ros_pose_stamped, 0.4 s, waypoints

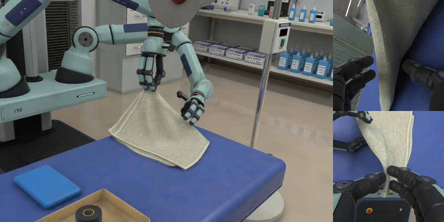R 561 156 197, 17 -23 -96, 10 -96 25, 1, tips 0 -15 175, 15 6 179, -15 11 176. L 677 222 61, 38 -90 -22, -63 -8 -77, 54, tips 0 39 176, 15 -38 178, -15 -37 178. Camera 1395 -732 569, -60 71 -36, 74 66 7
right_pose: {position: {x: 0.5607, y: 0.1560, z: 0.1971}, orientation: {x: 0.988, y: 0.060, z: 0.081, w: 0.121}}
right_gripper: {position: 0.0007}
right_thumb: {thumb_x: 0.0000, thumb_y: -0.0150, thumb_z: 0.1750}
right_index: {index_x: 0.0152, index_y: 0.0058, index_z: 0.1785}
right_middle: {middle_x: -0.0152, middle_y: 0.0106, middle_z: 0.1763}
left_pose: {position: {x: 0.6766, y: 0.2217, z: 0.0609}, orientation: {x: 0.394, y: -0.675, z: 0.619, w: 0.081}}
left_gripper: {position: 0.0539}
left_thumb: {thumb_x: 0.0000, thumb_y: 0.0390, thumb_z: 0.1762}
left_index: {index_x: 0.0152, index_y: -0.0376, index_z: 0.1778}
left_middle: {middle_x: -0.0152, middle_y: -0.0372, middle_z: 0.1779}

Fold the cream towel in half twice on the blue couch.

right_pose: {position: {x: 0.5607, y: 0.1561, z: 0.1973}, orientation: {x: 0.988, y: 0.060, z: 0.081, w: 0.121}}
right_gripper: {position: 0.0000}
right_thumb: {thumb_x: 0.0000, thumb_y: 0.0086, thumb_z: 0.1628}
right_index: {index_x: 0.0152, index_y: -0.0170, index_z: 0.1665}
right_middle: {middle_x: -0.0152, middle_y: -0.0056, middle_z: 0.1686}
left_gripper: {position: 0.0411}
left_thumb: {thumb_x: 0.0000, thumb_y: 0.0323, thumb_z: 0.1762}
left_index: {index_x: 0.0152, index_y: -0.0310, index_z: 0.1778}
left_middle: {middle_x: -0.0152, middle_y: -0.0297, middle_z: 0.1778}
